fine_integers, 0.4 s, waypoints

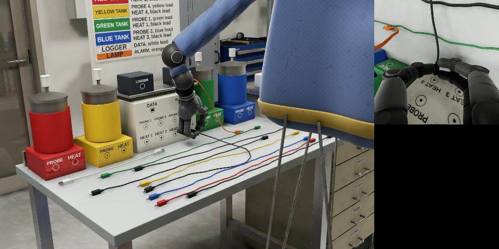R 787 -413 44, 13 -43 -90, 10 90 -42, 4, tips 0 -15 159, 15 11 161, -15 13 161. Base. Camera -270 896 575, 62 -73 -28, -77 -64 -3
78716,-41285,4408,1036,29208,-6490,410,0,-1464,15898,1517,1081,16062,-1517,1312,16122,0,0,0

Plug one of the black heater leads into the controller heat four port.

79613,-41459,4454,1172,29156,-6578,0,0,-666,15408,1517,396,15655,-1517,359,15601,1,2,-2
